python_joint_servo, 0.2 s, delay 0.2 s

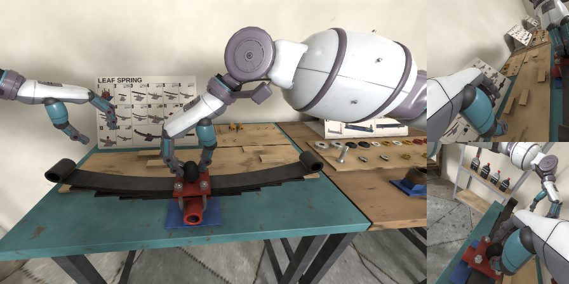R joints 133 42 -78 119 110 -65 -13, 574 26 142, 0 0 -100, -1 100 0, 28, tips 22 32 153, 34 82 155, 9 79 154. L joints -21 106 69 110 117 -46 -20, 718 298 170, 17 -20 -97, -63 73 -26, 57, tips 21 -19 153, 30 -97 155, 6 -96 155. Torso joints 264. Base. Head -4 31. Camera 272 -6 386, 85 -6 -52, -7 -100 0
right.servo_j([2.318, 0.732, -1.362, 2.078, 1.914, -1.142, -0.227])
right.gripper.move(0.028)
right.move_thumb(0.022, 0.032, 0.153)
right.move_index(0.034, 0.082, 0.155)
right.move_middle(0.009, 0.079, 0.154)
left.servo_j([-0.368, 1.843, 1.207, 1.927, 2.039, -0.809, -0.344])
left.gripper.move(0.057)
left.move_thumb(0.021, -0.019, 0.153)
left.move_index(0.030, -0.097, 0.155)
left.move_middle(0.006, -0.096, 0.155)
torso.move(0.264)
base.move(0.000, 0.000, 0.000)
head.move(-0.070, 0.542)

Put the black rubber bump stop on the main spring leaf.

right.servo_j([2.309, 0.733, -1.366, 2.086, 1.903, -1.135, -0.223])
right.gripper.move(0.013)
right.move_thumb(0.024, 0.043, 0.151)
right.move_index(0.033, 0.076, 0.154)
right.move_middle(0.008, 0.073, 0.151)
